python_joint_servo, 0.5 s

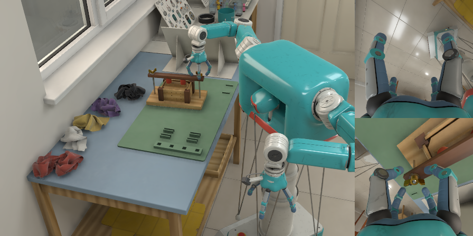R joints -55 66 64 139 93 -102 135, 143 -508 180, 0 0 -100, -50 -87 0, 58, tips 0 -36 123, 36 0 123, 0 36 123, -36 0 123. L joints 64 91 -53 117 -79 90 -17, 384 397 215, 0 0 -100, 51 -86 0, 126, tips 0 73 123, 73 0 123, 0 -73 123, -73 0 123. Torso joints 419. Base. Camera 1036 1161 1224, -34 -75 -57, -89 45 -6
right.servo_j([-0.963, 1.151, 1.116, 2.426, 1.626, -1.780, 2.358])
right.gripper.move(0.058)
right.move_thumb(0.000, -0.036, 0.123)
right.move_index(0.036, 0.000, 0.123)
right.move_middle(0.000, 0.036, 0.123)
right.move_ring(-0.036, 0.000, 0.123)
left.servo_j([1.118, 1.595, -0.933, 2.042, -1.380, 1.579, -0.305])
left.gripper.move(0.126)
left.move_thumb(0.000, 0.073, 0.123)
left.move_index(0.073, 0.000, 0.123)
left.move_middle(0.000, -0.073, 0.123)
left.move_ring(-0.073, 0.000, 0.123)
torso.move(0.419)
base.move(0.000, 0.000, 0.000)

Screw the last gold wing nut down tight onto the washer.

right.servo_j([-0.928, 1.129, 1.110, 2.431, 1.619, -1.809, 1.316])
